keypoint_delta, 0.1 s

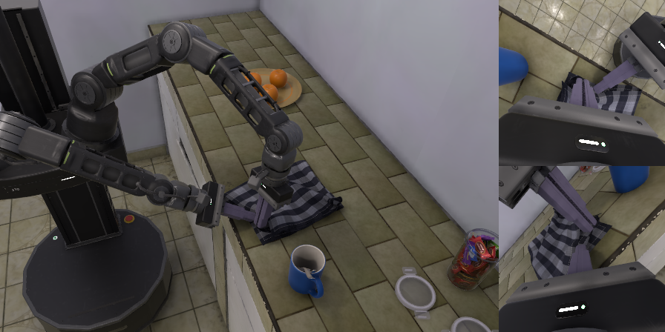R 20 859 687, 87 49 8, -12 36 -92, 0. L 48 827 647, -16 98 -13, -60 1 80, 3. Camera 879, 2 70 72, 100 -2 0

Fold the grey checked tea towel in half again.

R499503500499502501499502501 L493500492502501498494501504
